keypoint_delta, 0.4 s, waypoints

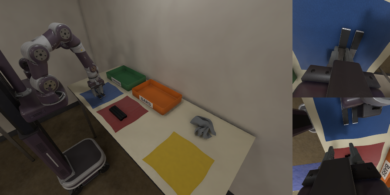R -399 648 884, 0 100 0, 72 0 70, 50. L -436 740 1019, -1 100 0, -73 0 -69, 21. Base. Camera 760, -2 62 78, 100 3 0

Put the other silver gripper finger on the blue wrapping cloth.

R500500500 L499503500508499507494499494 B500500500
